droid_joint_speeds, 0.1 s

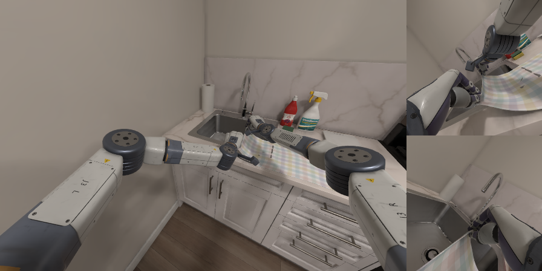R joints 88 24 -113 40 148 7 -39, 895 -235 998, 66 11 -74, 73 12 67, 0, tips 14 41 125, 22 51 126, 3 50 125, -13 47 121, -28 49 109. L joints 91 4 -110 78 4 -52 105, 705 -143 998, 63 -24 -74, -70 26 -67, 0, tips 15 -40 126, 23 -50 126, 5 -49 127, -13 -47 122, -27 -49 109. Torso joints 677. Base. Head 3 33. Camera 139 5 1409, 84 4 -54, 5 -100 0

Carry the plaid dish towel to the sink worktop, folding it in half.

[-0.02, 0.02, 0.06, 0.00, -0.05, -0.01, 0.00, 1.00, 0.000, 0.000, 0.000, 0.000, 0.000, 0.000, 0.000, 0.000, 0.000, 0.000, 0.000, 0.000, 0.000, 0.000, 0.000, 0.00, -0.02, 0.00, -0.02, 0.01, -0.01, -0.01, 1.00, 0.000, 0.000, 0.000, 0.000, 0.000, 0.000, 0.000, 0.000, 0.000, 0.000, 0.000, 0.000, 0.000, 0.000, 0.000, 0.000, -0.030, -0.072, 0.00, 0.00, 0.00]
